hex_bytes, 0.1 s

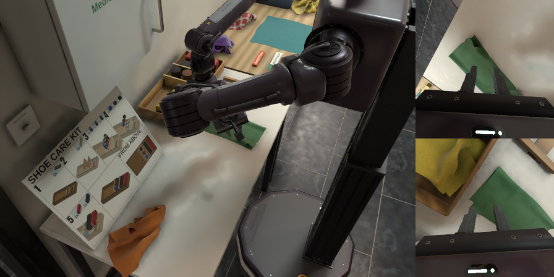R -15 931 1012, 1 100 8, 96 -3 28, 33. L 95 933 879, 22 91 35, -92 31 -24, 29. Base. Camera 1781, 0 74 67, 100 0 0

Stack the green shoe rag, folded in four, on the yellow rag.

84582E8098067BD8B1BA879F83D8057E483388FBBB800800800
